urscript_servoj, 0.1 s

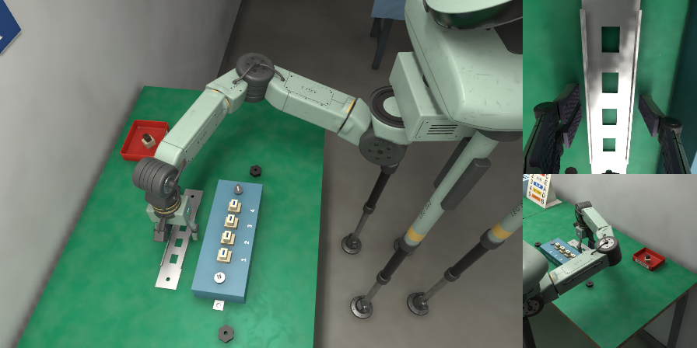R joints 27 103 -90 90 -77 90 -19, 746 180 19, 0 0 -100, -99 14 0, 66. Torso joints 555. Base. Camera 528 599 857, 1 -58 -81, -100 0 -2
servoj([0.4694, 1.8043, -1.5686, 1.5778, -1.3404, 1.5693, -0.3242])
rq_move(114)
set_torso([0.555])
set_base([0.000, 0.000, 0.0000])

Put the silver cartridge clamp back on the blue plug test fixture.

rq_move(195)
set_base([0.000, 0.000, -0.0003])
